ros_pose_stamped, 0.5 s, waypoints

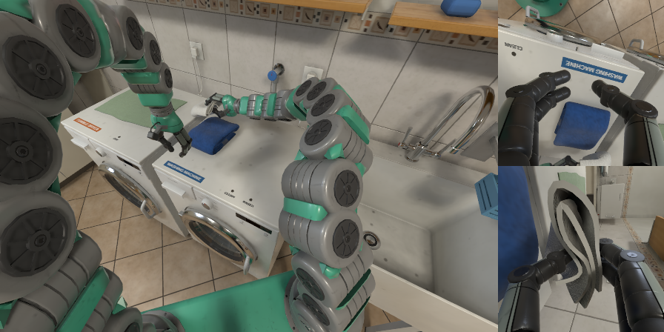R 840 -40 146, 66 71 -25, 17 18 97, 8, tips 0 -15 143, 12 10 147, -12 10 148. L 550 100 175, 0 0 -100, 50 87 0, 26, tips 0 22 145, 12 -21 147, -12 -21 146. Camera 26 -19 639, 64 -16 -75, -24 -97 0
right_pose: {position: {x: 0.8405, y: -0.0403, z: 0.1462}, orientation: {x: 0.288, y: 0.736, z: 0.571, w: 0.223}}
right_gripper: {position: 0.0082}
right_thumb: {thumb_x: 0.0000, thumb_y: -0.0149, thumb_z: 0.1428}
right_index: {index_x: 0.0115, index_y: 0.0102, index_z: 0.1471}
right_middle: {middle_x: -0.0115, middle_y: 0.0105, middle_z: 0.1476}
left_pose: {position: {x: 0.5500, y: 0.1000, z: 0.1750}, orientation: {x: 0.257, y: 0.966, z: 0.002, w: 0.000}}
left_gripper: {position: 0.0259}
left_thumb: {thumb_x: 0.0000, thumb_y: 0.0222, thumb_z: 0.1453}
left_index: {index_x: 0.0115, index_y: -0.0209, index_z: 0.1471}
left_middle: {middle_x: -0.0115, middle_y: -0.0207, middle_z: 0.1462}

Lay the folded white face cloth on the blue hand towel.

right_pose: {position: {x: 0.8238, y: -0.0502, z: 0.1200}, orientation: {x: 0.295, y: 0.753, z: 0.547, w: 0.215}}
right_gripper: {position: 0.0000}
right_thumb: {thumb_x: 0.0000, thumb_y: -0.0050, thumb_z: 0.1395}
right_index: {index_x: 0.0115, index_y: -0.0025, index_z: 0.1415}
right_middle: {middle_x: -0.0115, middle_y: -0.0029, middle_z: 0.1417}
left_pose: {position: {x: 0.5499, y: 0.1001, z: 0.1749}, orientation: {x: 0.257, y: 0.966, z: 0.001, w: 0.000}}
left_thumb: {thumb_x: 0.0000, thumb_y: 0.0222, thumb_z: 0.1451}
left_index: {index_x: 0.0115, index_y: -0.0208, index_z: 0.1471}
left_middle: {middle_x: -0.0115, middle_y: -0.0210, middle_z: 0.1462}
